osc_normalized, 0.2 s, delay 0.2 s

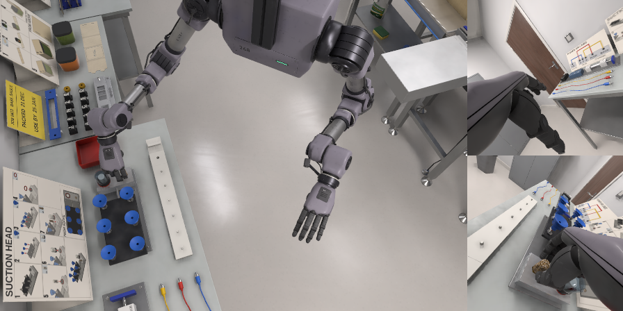R 459 -365 82, 0 -1 -100, 76 65 -1, 26, tips 15 26 124, 22 67 126, 5 67 125, -11 41 66, -27 38 59. L 399 300 220, 50 0 -87, -87 0 -50, 96, tips 15 12 123, 26 -105 124, 5 -106 125, -16 -106 122, -40 -102 103. Base. Camera 847 281 1306, -45 -22 -87, -46 89 1

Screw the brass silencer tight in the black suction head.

[0.004, -0.002, 0.004, 0.001, -0.007, 0.598, 0.46, 0.000, 0.000, 0.000, 0.000, 0.000, 0.000, 0.000, 0.000, 0.000, 0.000, 0.000, 0.000, 0.000, 0.000, 0.000, 0.000, 0.000, 0.000, 0.000, 0.000, 0.000, -1.00, 0.000, 0.000, 0.000, 0.000, 0.000, 0.000, 0.000, 0.000, 0.000, 0.000, 0.000, 0.000, 0.000, 0.000, 0.000, 0.000, 0.000, 0.000]
